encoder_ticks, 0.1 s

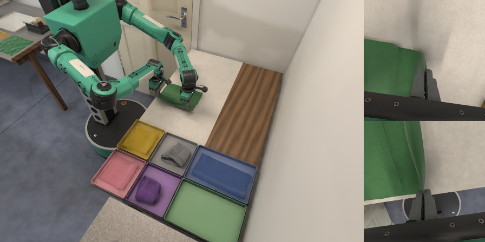R joints 86 22 -104 109 81 -76 88, 480 -18 68, 0 2 -100, 2 -100 -2, 3. L joints 69 4 -71 62 63 -95 54, 687 -25 75, 0 2 -100, 2 -100 -2, 3. Torso joints 620. Base. Camera 1026 -813 1013, -27 55 -79, 90 43 0
3025,2293,863,3285,2971,1188,3047,3,2838,2092,1239,2752,2764,964,2666,3,620,0,0,2048

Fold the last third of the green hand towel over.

3029,2266,865,3271,2975,1172,3060,0,2833,2117,1252,2777,2771,965,2661,0,620,0,0,2048
